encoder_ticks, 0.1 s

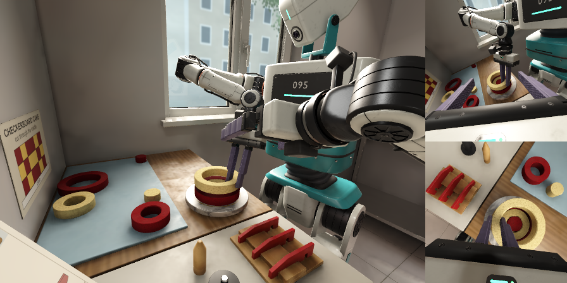R joints 105 26 -112 135 -112 72 99, 353 -61 929, 33 9 -94, 25 -97 0, 25. L joints 55 37 -37 90 -56 90 -73, 419 60 1102, -34 -86 -38, -88 43 -19, 128. Torso joints 383. Base. Camera 752 323 1209, -61 -75 -26, -78 62 2
3244,2340,778,3584,775,2867,3178,25,2678,2466,1622,3075,1415,3074,1221,128,383,0,0,2048

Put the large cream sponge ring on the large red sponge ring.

3237,2341,772,3585,764,2867,3181,20,2678,2467,1622,3076,1415,3074,1221,128,383,0,0,2048
